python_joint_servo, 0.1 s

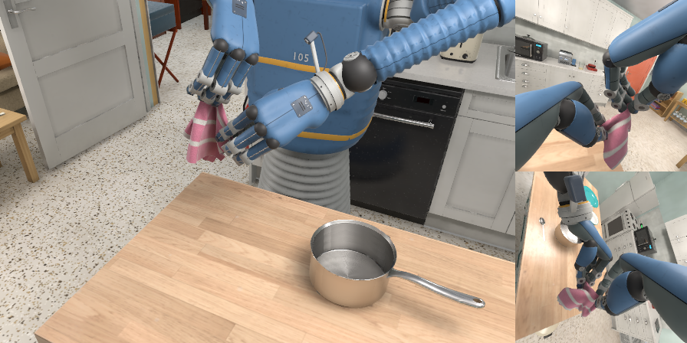R joints 135 14 63 98 -83 -61 25, 672 -11 342, 19 -44 -88, 70 68 -19, 0, tips 28 70 197, 37 94 199, 7 85 200, -22 84 194. L joints 123 43 45 117 10 14 -21, 688 38 247, 4 -77 -64, -99 4 -11, 0, tips 26 -62 198, 36 -84 201, 7 -80 199, -22 -81 193. Torso joints 330. Camera 1427 462 737, -74 -36 -57, -43 90 1
right.servo_j([2.354, 0.244, 1.101, 1.704, -1.448, -1.068, 0.445])
right.gripper.move(0.000)
right.move_thumb(0.028, 0.070, 0.197)
right.move_index(0.037, 0.094, 0.199)
right.move_middle(0.007, 0.085, 0.200)
right.move_ring(-0.022, 0.084, 0.194)
left.servo_j([2.153, 0.751, 0.786, 2.044, 0.167, 0.250, -0.361])
left.gripper.move(0.000)
left.move_thumb(0.026, -0.062, 0.198)
left.move_index(0.036, -0.084, 0.201)
left.move_middle(0.007, -0.080, 0.199)
left.move_ring(-0.022, -0.081, 0.193)
torso.move(0.330)

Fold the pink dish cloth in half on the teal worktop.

right.servo_j([2.346, 0.259, 1.102, 1.714, -1.448, -1.052, 0.451])
right.move_thumb(0.030, 0.099, 0.184)
right.move_index(0.036, 0.078, 0.194)
right.move_middle(0.008, 0.075, 0.195)
left.servo_j([2.201, 0.724, 0.741, 2.057, 0.197, 0.262, -0.364])
left.move_thumb(0.030, -0.096, 0.185)
left.move_index(0.035, -0.061, 0.192)
left.move_middle(0.008, -0.072, 0.195)
